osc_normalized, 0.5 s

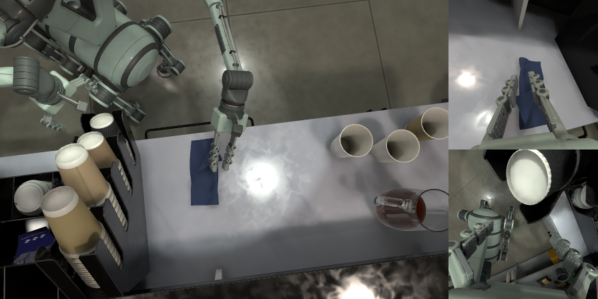R 400 -268 892, 0 0 -100, 0 -100 0, 116. L 787 -147 828, 34 -74 -58, -63 -64 44, 25. Camera 860 -222 1786, -9 12 -99, 79 61 0

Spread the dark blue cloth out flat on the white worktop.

[0.000, -0.001, 0.000, 0.000, 0.000, 0.000, -1.00, -0.066, 0.134, -0.208, 0.024, -0.005, -0.214, 0.57]
